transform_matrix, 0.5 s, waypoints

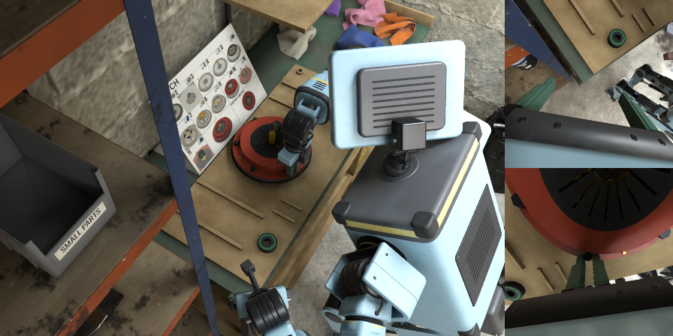R 427 -19 71, 0 0 -100, -8 -100 0, 14. L 289 398 154, 33 -35 -88, -72 -70 0, 110. Base. Camera 89 724 1237, 31 -48 -82, -84 -55 0
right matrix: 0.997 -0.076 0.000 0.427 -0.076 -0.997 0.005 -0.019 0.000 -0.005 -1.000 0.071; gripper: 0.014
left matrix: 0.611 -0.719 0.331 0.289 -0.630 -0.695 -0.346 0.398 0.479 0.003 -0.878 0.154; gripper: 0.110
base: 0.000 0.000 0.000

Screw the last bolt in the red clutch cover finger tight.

right matrix: 0.702 -0.712 0.003 0.429 -0.712 -0.702 0.004 -0.015 -0.001 -0.005 -1.000 0.071; gripper: 0.000
